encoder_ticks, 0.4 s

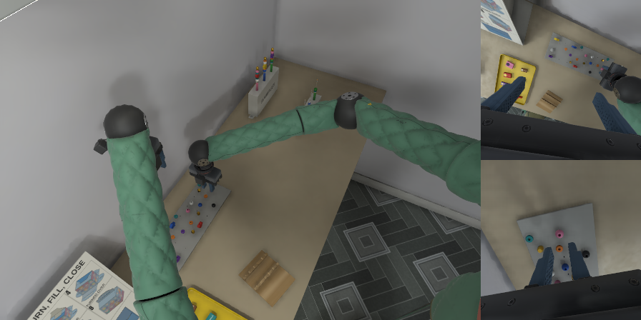R joints 60 46 -75 79 70 -79 -49, 865 -380 62, -1 0 -100, -99 15 1, 25. L joints 71 0 -51 70 56 -116 55, 889 -149 421, 0 0 -100, 0 -100 0, 110. Torso joints 835. Base. Camera 501 207 1123, 22 -56 -80, -94 -33 -2
2726,2570,1197,2946,2849,1151,1488,25,2860,2048,1463,2850,2680,724,2678,110,835,0,0,2048

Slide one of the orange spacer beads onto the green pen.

2722,2545,1194,2919,2840,1161,1487,25,2860,2047,1463,2851,2680,723,2679,110,835,0,0,2048
